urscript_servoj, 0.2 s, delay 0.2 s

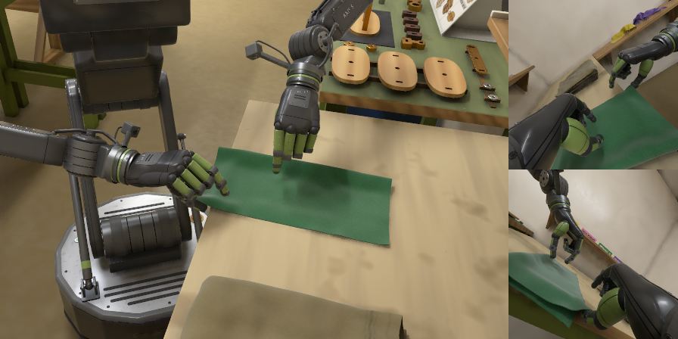R joints 46 31 -86 99 -72 -17 123, 456 91 826, 42 64 -64, 35 54 77, 27, tips 15 18 124, 15 76 125, 6 44 75, -10 40 66, -21 39 60. L joints 57 79 -83 128 34 -29 50, 418 225 848, 18 -19 -97, -87 43 -25, 14, tips 15 -27 125, 15 -67 125, 6 -44 74, -10 -40 66, -21 -39 60. Torso joints 383. Base. Camera 1055 -70 1383, -73 29 -62, 32 95 6
servoj([0.8046, 0.5337, -1.5061, 1.7275, -1.2574, -0.3034, 2.1492]) # right
rq_move(183) # right
set_thumb([0.015, 0.018, 0.124]) # right
set_index([0.015, 0.076, 0.125]) # right
set_middle([0.006, 0.044, 0.075]) # right
set_ring([-0.010, 0.040, 0.066]) # right
set_little([-0.021, 0.039, 0.060]) # right
servoj([0.9903, 1.3735, -1.4464, 2.2317, 0.5977, -0.5058, 0.8755]) # left
rq_move(219) # left
set_thumb([0.015, -0.027, 0.125]) # left
set_index([0.015, -0.067, 0.125]) # left
set_middle([0.006, -0.044, 0.074]) # left
set_ring([-0.010, -0.040, 0.066]) # left
set_little([-0.021, -0.039, 0.060]) # left
set_torso([0.383])
set_base([0.000, 0.000, 0.0000])

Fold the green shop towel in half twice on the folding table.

servoj([0.8353, 0.5466, -1.5283, 1.7647, -1.1695, -0.3226, 2.0840]) # right
set_thumb([0.015, 0.017, 0.124]) # right
set_ring([-0.010, 0.040, 0.065]) # right
servoj([0.9368, 1.3511, -1.4224, 2.3090, 0.4652, -0.5825, 0.9953]) # left
set_base([0.000, 0.000, -0.0001])
